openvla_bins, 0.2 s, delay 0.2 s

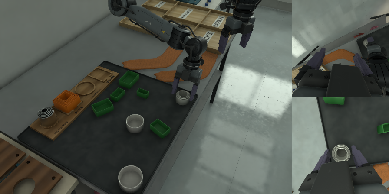R 157 -12 994, -17 88 45, -87 -35 34, 70. L 342 -201 927, 0 71 71, -92 27 -28, 94. Base. Camera 744, 0 -71 -71

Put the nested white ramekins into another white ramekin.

128 128 128 128 128 128 145 128 128 128 128 128 128 255 128 128 128
